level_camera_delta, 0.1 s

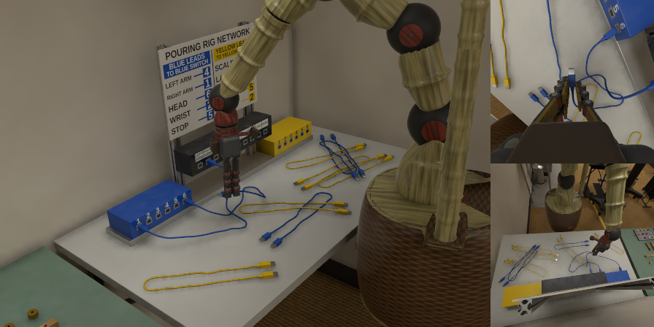R -84 741 1333, 0 100 0, -31 0 95, 14. Base. Camera 864, -2 44 90, 100 6 0

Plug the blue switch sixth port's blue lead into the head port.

R508491517500519499495 B500500500
